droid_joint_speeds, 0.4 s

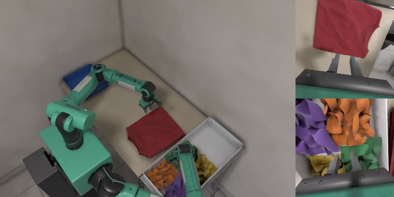R joints 73 59 -90 113 -103 80 -119, 513 -292 87, -1 1 -100, 10 100 1, 32. L joints 85 27 -79 102 87 -99 -16, 560 68 254, 0 0 -100, -100 0 0, 30. Torso joints 690. Base. Camera -27 -627 1543, 39 47 -79, 76 -64 0

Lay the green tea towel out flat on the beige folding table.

[-0.02, -0.01, -0.02, -0.03, -0.03, -0.03, -0.20, 0.71, 0.00, 0.00, 0.00, 0.00, 0.00, 0.00, 0.00, 0.73, 0.000, 0.000, 0.000, 0.000]
